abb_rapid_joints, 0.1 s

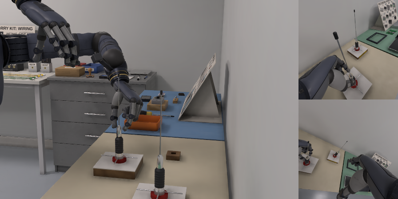R joints 112 28 -77 104 -101 99 -106, 509 -60 349, 0 0 -100, 100 0 0, 96, tips 15 -12 123, 21 106 124, 4 106 125, -13 107 122, -28 104 102. L joints 95 55 -99 108 75 -46 63, 564 143 138, -8 -41 -91, -99 11 4, 11, tips 15 -28 124, 15 -66 125, 6 -43 72, -10 -40 66, -21 -39 59. Torso joints 678. Camera 1082 -709 450, -43 87 -23, 89 45 1
T_ROB_R: MoveAbsJ [112.4,28.3,-77.2,104.1,-101.1,98.6,-106.4], vmax, fine, tool0;
T_ROB_R: g_MoveTo 96.0;
T_ROB_R: Set_thumb [15.0,-11.9,123.1];
T_ROB_R: Set_index [21.1,105.6,124.2];
T_ROB_R: Set_middle [3.9,106.2,125.3];
T_ROB_R: Set_ring [-12.5,106.7,121.6];
T_ROB_R: Set_little [-28.2,104.4,102.2];
T_ROB_L: MoveAbsJ [94.5,54.7,-98.5,108.3,75.1,-45.5,63.2], vmax, fine, tool0;
T_ROB_L: g_MoveTo 11.0;
T_ROB_L: Set_thumb [15.2,-28.5,124.3];
T_ROB_L: Set_index [15.2,-65.7,125.3];
T_ROB_L: Set_middle [6.1,-43.3,72.1];
T_ROB_L: Set_ring [-10.1,-39.9,66.0];
T_ROB_L: Set_little [-21.5,-39.0,59.4];
Set_torso [678.0];

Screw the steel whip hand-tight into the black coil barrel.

T_ROB_R: MoveAbsJ [112.2,28.4,-77.3,104.2,-101.2,98.5,-106.4], vmax, fine, tool0;
T_ROB_L: MoveAbsJ [94.1,53.7,-98.6,114.7,57.2,-54.8,92.8], vmax, fine, tool0;
T_ROB_L: g_MoveTo 10.8;
T_ROB_L: Set_thumb [15.7,-28.2,124.3];
T_ROB_L: Set_index [14.9,-65.2,124.8];
T_ROB_L: Set_middle [6.1,-43.3,74.1];
T_ROB_L: Set_ring [-10.1,-39.9,66.4];
T_ROB_L: Set_little [-20.9,-39.3,59.0];
